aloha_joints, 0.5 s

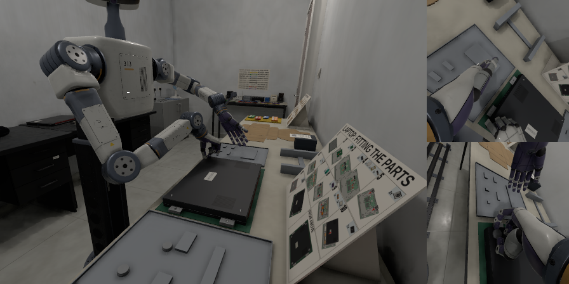R joints 28 5 -64 106 21 -74 11, 380 153 21, 2 2 -100, 49 87 3, 5, tips 7 32 107, 27 60 108, 6 45 69, -10 42 63, -22 41 57. L joints 6 77 -29 127 53 -43 129, 465 256 111, 30 -81 -50, -54 -58 61, 30, tips 56 -104 74, 27 -143 97, 4 -154 102, -18 -145 97, -40 -123 85. Torso joints 719. Base. Camera 688 -690 380, -31 90 -30, 94 33 3
[0.108, 1.352, -0.501, 2.214, 0.918, -0.744, 2.247, 0.31, 0.056, -0.104, 0.074, 0.027, -0.143, 0.097, 0.004, -0.154, 0.102, -0.018, -0.145, 0.097, -0.040, -0.123, 0.085, 0.482, 0.081, -1.111, 1.846, 0.369, -1.296, 0.195, 0.05, 0.007, 0.032, 0.107, 0.027, 0.060, 0.108, 0.006, 0.045, 0.069, -0.010, 0.042, 0.063, -0.022, 0.041, 0.057, 0.719, 0.000, 0.000, 0.000]

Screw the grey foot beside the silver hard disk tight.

[0.108, 1.352, -0.501, 2.214, 0.919, -0.744, 2.246, 0.31, 0.057, -0.104, 0.074, 0.027, -0.143, 0.097, 0.004, -0.153, 0.103, -0.018, -0.145, 0.098, -0.040, -0.122, 0.085, 0.482, 0.080, -1.112, 1.843, 0.367, -1.294, 0.196, 0.10, 0.003, 0.030, 0.106, 0.031, 0.063, 0.109, 0.006, 0.045, 0.069, -0.010, 0.042, 0.063, -0.022, 0.041, 0.057, 0.719, 0.000, 0.000, 0.000]
